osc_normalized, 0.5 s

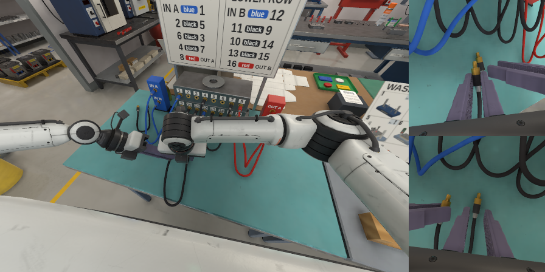R 387 124 906, 28 10 -95, 12 -99 -7, 26. L 378 189 907, 24 -66 -71, -6 -74 67, 15. Base. Head 10 52. Camera 144 13 1365, 61 11 -79, 17 -98 0

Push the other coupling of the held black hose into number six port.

[0.029, 0.011, -0.093, 0.006, 0.002, -0.008, 0.60, 0.000, 0.000, 0.000, 0.000, 0.000, 0.000, 1.00, 0.000, 0.000, 0.000, 0.000, 0.000]
